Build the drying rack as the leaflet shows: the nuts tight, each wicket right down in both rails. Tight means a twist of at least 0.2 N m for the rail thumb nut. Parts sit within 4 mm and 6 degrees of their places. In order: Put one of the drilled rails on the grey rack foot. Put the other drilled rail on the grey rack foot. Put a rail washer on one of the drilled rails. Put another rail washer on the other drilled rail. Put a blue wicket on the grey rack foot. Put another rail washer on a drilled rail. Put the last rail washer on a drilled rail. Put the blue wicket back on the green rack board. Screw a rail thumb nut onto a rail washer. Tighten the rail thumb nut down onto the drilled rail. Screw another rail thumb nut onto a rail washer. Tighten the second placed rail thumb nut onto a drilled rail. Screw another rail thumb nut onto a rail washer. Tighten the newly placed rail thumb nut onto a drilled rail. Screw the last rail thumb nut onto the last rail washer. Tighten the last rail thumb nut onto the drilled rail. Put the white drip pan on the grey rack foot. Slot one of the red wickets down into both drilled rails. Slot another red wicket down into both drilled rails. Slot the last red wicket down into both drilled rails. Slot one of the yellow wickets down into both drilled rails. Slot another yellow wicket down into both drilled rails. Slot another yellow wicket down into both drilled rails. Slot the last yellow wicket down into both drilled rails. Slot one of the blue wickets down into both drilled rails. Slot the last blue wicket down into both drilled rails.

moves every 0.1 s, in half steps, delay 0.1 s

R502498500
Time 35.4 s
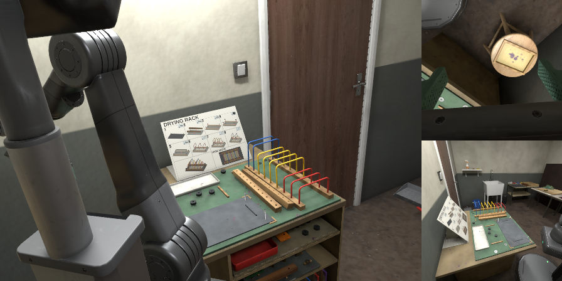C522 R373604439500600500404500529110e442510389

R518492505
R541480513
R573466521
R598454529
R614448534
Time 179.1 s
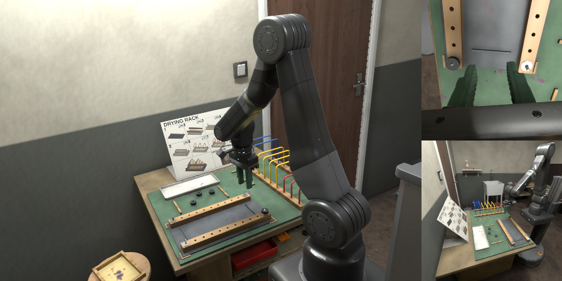C522 R513642486501600499438501579035e537514429

R407500574500422502505
R407500574502422502497
R407502572502424502500
R409508570502426502500
R413520566500428500500
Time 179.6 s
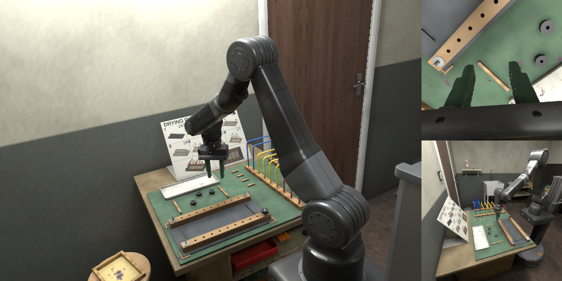C522 R486642507501600500401501516039e521526443

R426548557500438500500
R441572544502450502500
R466570526502470502500
R489554509
R500528500
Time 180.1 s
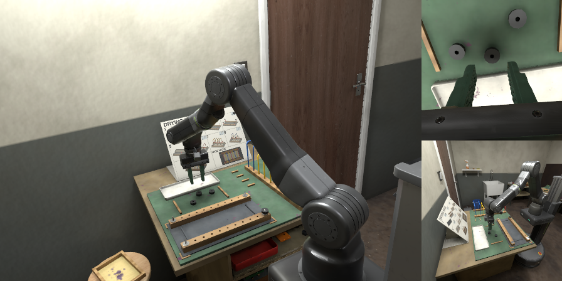C522 R468656520501600500406501465037e506543455

hold
hold
hold
R504500500
hold
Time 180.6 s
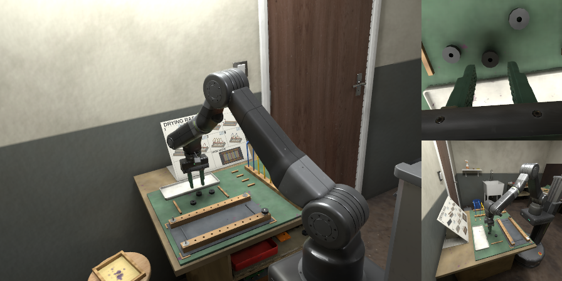C522 R467660521501600500406501465037e505545457

hold
R504500500
hold
hold
hold
R502518498
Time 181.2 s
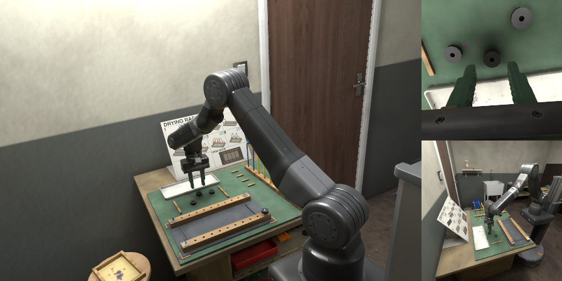C522 R468660521500600500406501465037e505545457

R502540500
R502546500
R500536500
R500524498
R500512498
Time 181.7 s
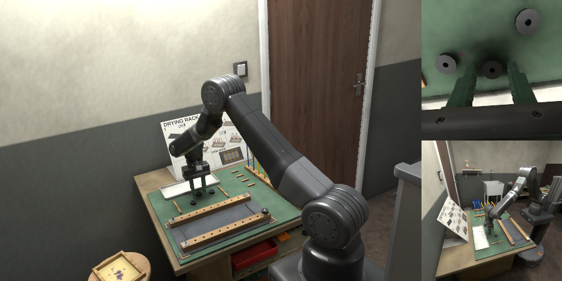C522 R468669521501600500406501465037e503550460

hold
hold
R502498500500498500463
hold
hold
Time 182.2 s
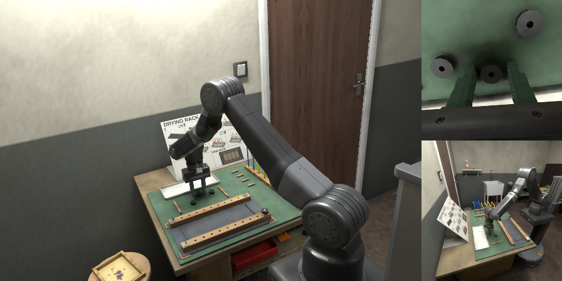C522 R468671521501600500407501464037e502551460

hold
hold
hold
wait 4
R500496498
hold
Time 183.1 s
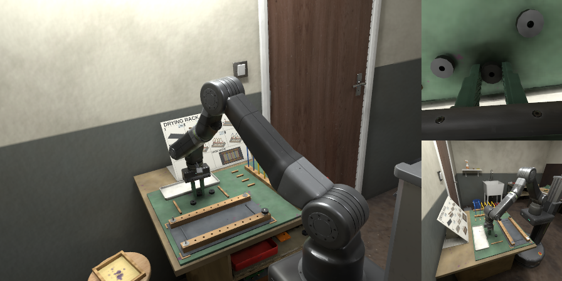C522 R468671521501600500407501464024e502551460

R500498498
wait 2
R500478494500492500500
R497458488500478500500
R492458475500448500500
R486468463500420500500
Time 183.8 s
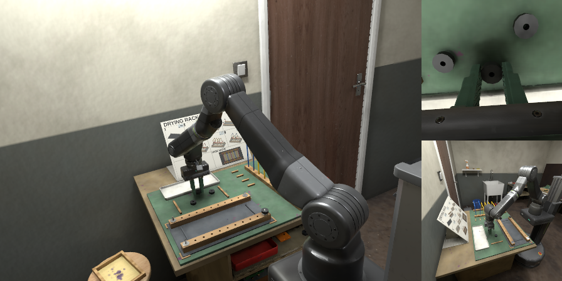C522 R467667520501600500410501457024e503548458

R483476453500404500500
R483480449500398500500
R481484451500396500500
R481486453498396500500
R481486451498396500500
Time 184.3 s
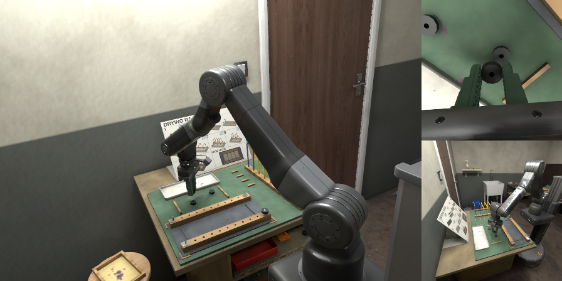C522 R462660507500600501477501403024e503541449

R481488451500396500500
R481488449500396502500
R481486451500396502500
R483488451500396500500
R483488451500396500500
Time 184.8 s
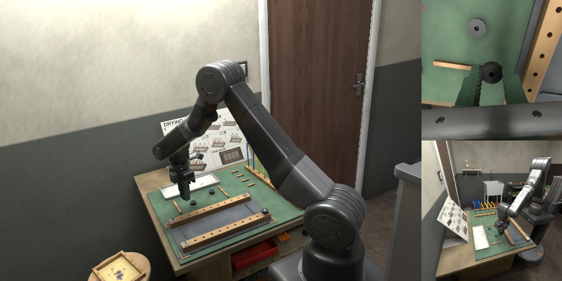C522 R457657494499600500570501429024e502537441

R481488451500396500500
R481490451500396500500
R481492453500396500500
R481492453500396502500
R483496453498402502500
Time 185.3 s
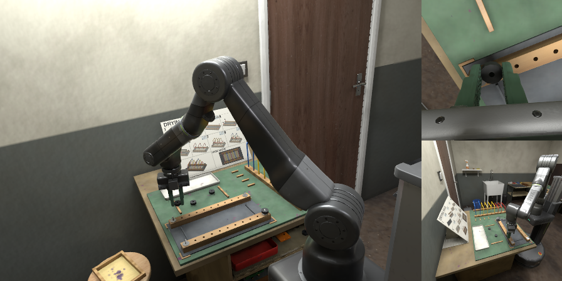C522 R452655482500600500599500511024e500533433

R485502457498412500500
R490510471500438500500
R495516484500464500500
R500514494500484500500
R502506498
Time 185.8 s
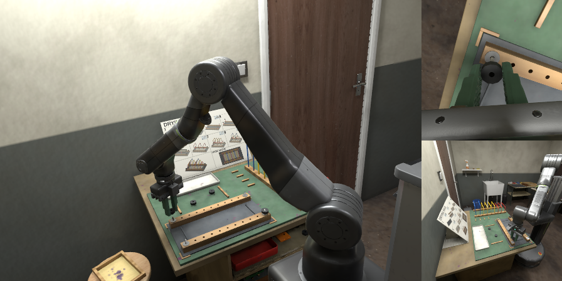C522 R447656472500600499564500577024e498533428

R502500498500500502500
hold
R504498500
hold
hold
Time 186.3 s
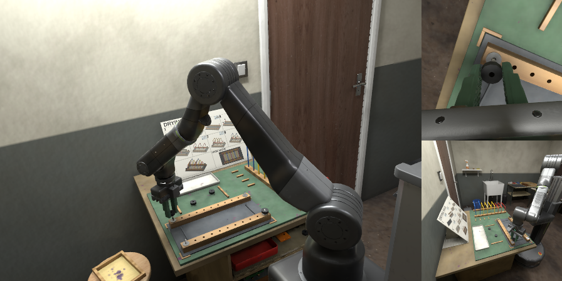C522 R447658471500600499560501580024e497534428

hold
R502500500
R500504502
R500506502
R502504502
R504504500
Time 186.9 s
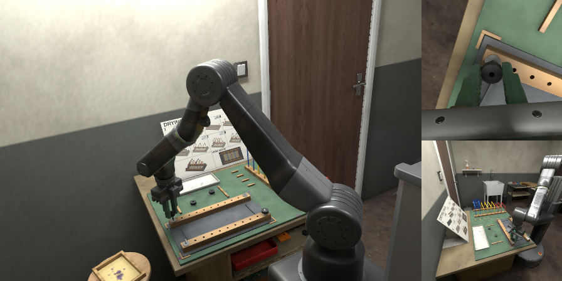C522 R447659472500600499560501580024e497535429

R504506498
R502508498
R502508500
R502508500
R502508500
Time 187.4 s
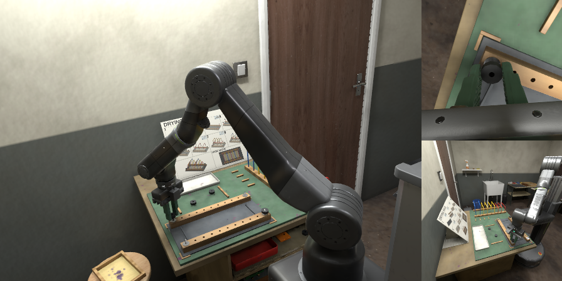C522 R447661472500600499560501580024e496536429

R502506498
R502502498
hold
hold
R502498500502546500500
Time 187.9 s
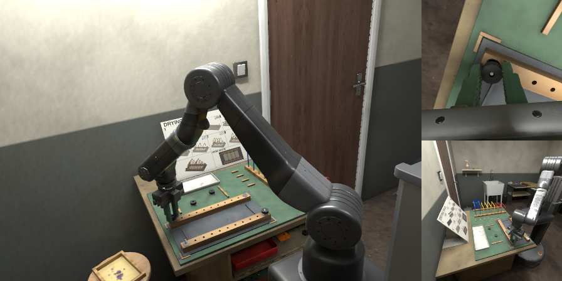C522 R447663472500600499561501580024e495536430

R502498500502594500500
R502498500500610500500
R502498500500610500500
R504498500500608500500
R504498500500608500500
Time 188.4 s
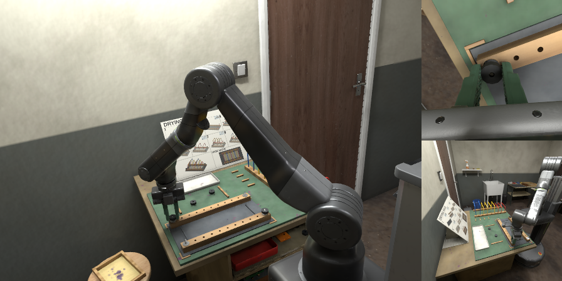C522 R447663472499600500600501504024e495536430

R504498500500610500500
R504498498500610500500
R502498498500610500500
R502498498500610500500
R502498498500610500500
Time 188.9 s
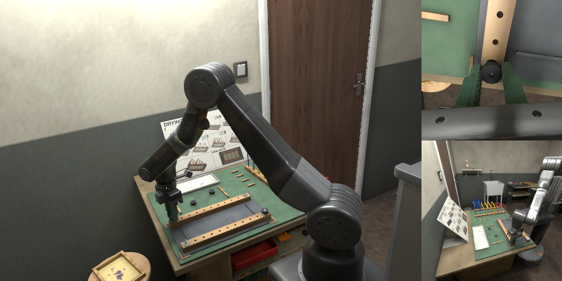C522 R447663471500600501553501415024e495536430

R502498498500610500500
R502498498500610500500
R502498498500608500500
R502498498500608500500
R502498498500610500500
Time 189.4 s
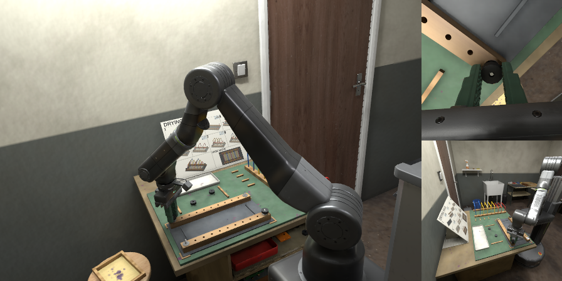C522 R447663471500600501462501407024e495536430

R500498498500610500500
R500498498500610500500
R500498498500610500500
R500498498500610500500
R500498498500610500500
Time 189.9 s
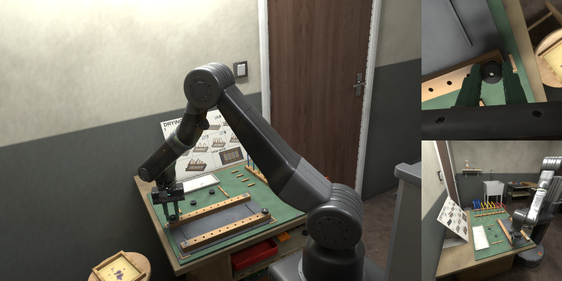C522 R447663472501600500400501498024e495536430

R500498500500608500500
R500498500500608500500
R500498500500610502500
R500498500502610502500
R500498500502610500515
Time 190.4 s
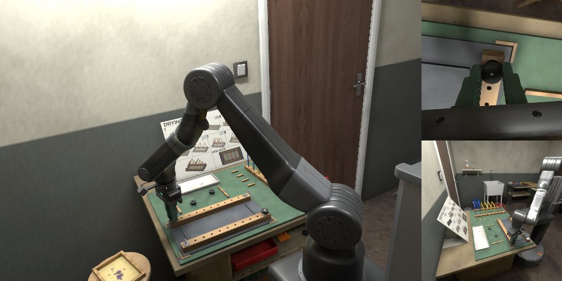C522 R447663472501600499448501586024e495537430

R500498500500610500509
R502498500500602502500
R502498500502564502500
hold
hold
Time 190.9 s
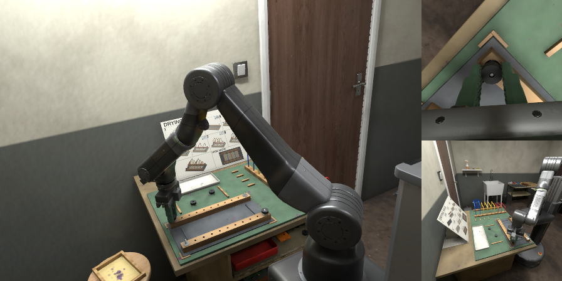C522 R447663472500600500526500596031e495537430

R502498498500500500500
hold
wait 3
R502498500500454500500
R502498500500406500500
R504498498500392500500
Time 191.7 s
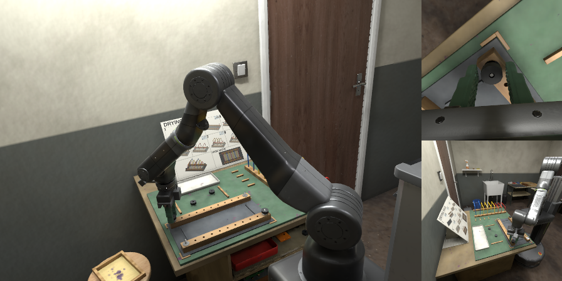C522 R447663472500600500502500600033e495537430

R504498498500390500500
R502498498500390500500
R502498498500390500500
R502498498500390500500
R502498500500392500500
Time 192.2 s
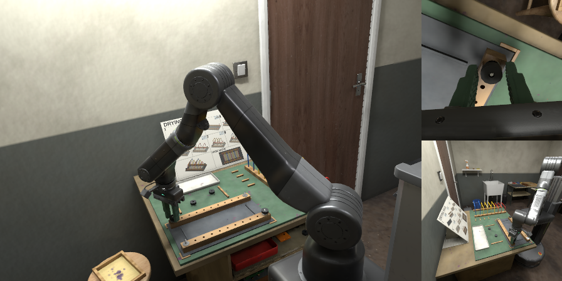C522 R447663472501600500414500551033e495536429

R502498500498392500500
R502500500498390500500
R502500498500390500500
R504498498500390500500
R504498498500390500500
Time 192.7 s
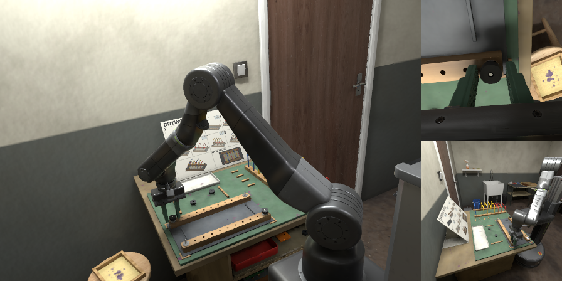C522 R447663471501600500413501451033e495537430

R502498500500392500500
R502498500500392500500
R502498500500390500500
R502498498500390500500
R502498498500390500500
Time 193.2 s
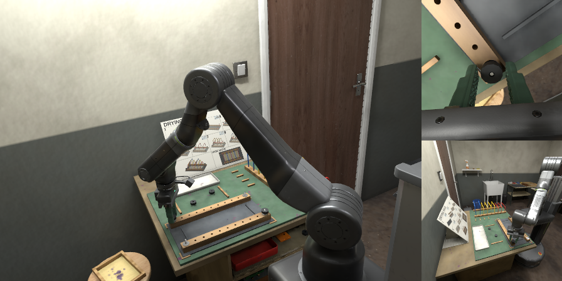C522 R447663471500600500500500400033e495537430

R502498500500390500500
R502498500500392500500
R502498500500392500500
R502498498500390500500
R502498498500390500500
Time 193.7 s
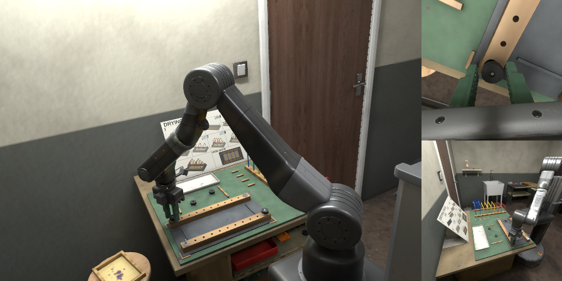C522 R447663471500600500587500450033e495537430

R502498498500390502500
R502498500500390502500
R504498500500390500467
R502498500500392500500
R502498498500400500500
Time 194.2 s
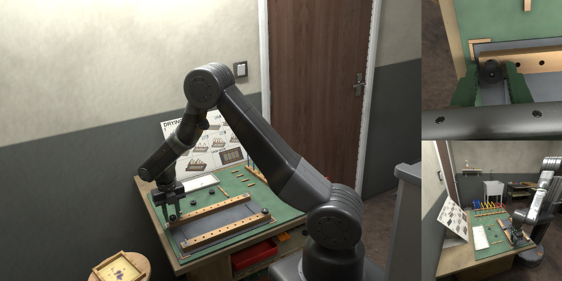C522 R447663472500600500586500551032e495536430

R502498498500438500500
R502498498500478500500
hold
hold
R502498498500546500500
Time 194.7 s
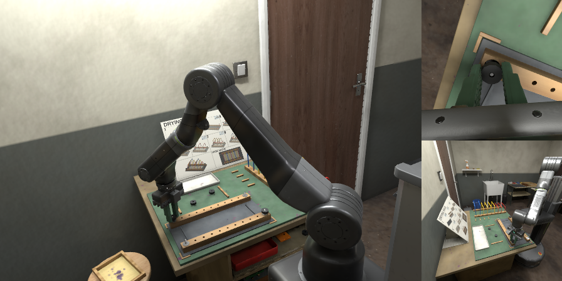C522 R447663472500600500561500579023e495537430

R502498498500594500500
R502498498500610502500
R502498498500610502500
R502498498500610500500
R502498498500610500500
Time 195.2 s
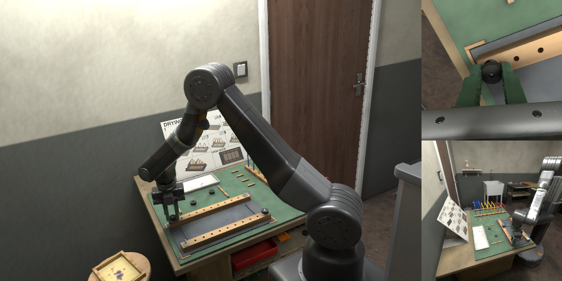C522 R447663472500600500600500505023e495536430

R502498498500610500500
R502498498500610500500
R500498498500610500500
R500498498500610500500
R500498498500610500500
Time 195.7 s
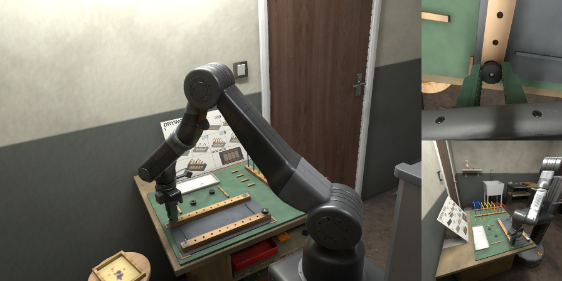C522 R447663471500600500553500415023e495536430

R500498498500610500500
R500498498500610502500
R500498500500610502500
R500498500500610500500
R500498500500610500500
